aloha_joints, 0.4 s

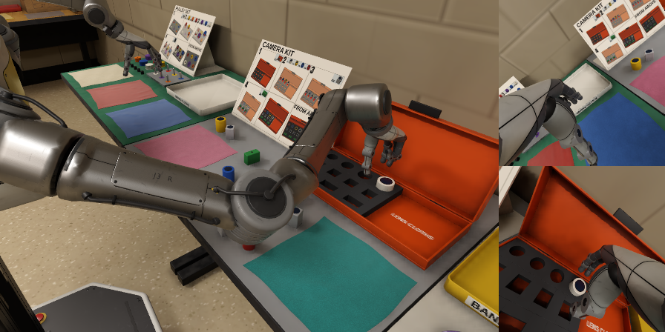R joints 55 39 -34 71 43 -70 26, 837 -315 96, 1 0 -100, 100 5 1, 65, tips 12 10 134, 25 91 136, 6 91 135, -11 43 71. L joints 77 114 -89 113 -88 38 -161, 493 485 179, 0 0 -100, -100 0 0, 104, tips 9 10 133, 25 -112 135, 6 -113 135, -11 -113 131. Torso joints 622. Base. Camera 174 -764 585, 44 71 -56, 85 -53 0
[1.340, 1.983, -1.554, 1.964, -1.539, 0.663, -2.804, 1.00, 0.009, 0.010, 0.133, 0.025, -0.112, 0.135, 0.006, -0.113, 0.135, -0.011, -0.113, 0.131, 0.966, 0.678, -0.588, 1.243, 0.745, -1.221, 0.456, 0.62, 0.012, 0.010, 0.134, 0.025, 0.091, 0.136, 0.006, 0.091, 0.135, -0.011, 0.043, 0.071, 0.622, 0.000, 0.000, 0.000]

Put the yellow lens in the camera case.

[1.340, 1.982, -1.554, 1.964, -1.541, 0.663, -2.803, 1.00, 0.009, 0.010, 0.133, 0.025, -0.112, 0.135, 0.006, -0.113, 0.135, -0.011, -0.113, 0.131, 0.867, 0.689, -0.581, 1.581, 0.691, -1.370, 0.607, 0.62, 0.012, 0.011, 0.134, 0.025, 0.091, 0.135, 0.006, 0.091, 0.135, -0.011, 0.043, 0.071, 0.622, 0.000, 0.000, 0.000]
